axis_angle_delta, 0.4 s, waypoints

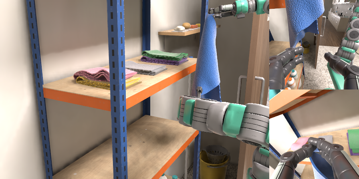R 370 -177 1642, 97 19 -16, 13 -94 -31, 0, tips 0 -1 143, 12 -5 143, -12 5 147. L 355 2 1261, -15 -95 -29, -99 15 0, 44, tips 0 31 145, 12 -30 147, -12 -30 147. Camera 246 1157 1671, 33 -90 -28, -94 -34 -1

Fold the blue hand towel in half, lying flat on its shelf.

right position: 0.8 0.6 0.0; rotation: -0.04 0.03 -1.00 13.5; thumb: 0.0 2.6 -1.8; index: 0.0 -1.8 -1.2; middle: 0.0 -2.6 -1.6
left position: -2.0 -0.1 0.0; rotation: -0.99 -0.15 -0.07 0.8; gripper: 4.4; thumb: 0.0 0.0 0.0; index: 0.0 0.0 0.0; middle: 0.0 0.0 0.0
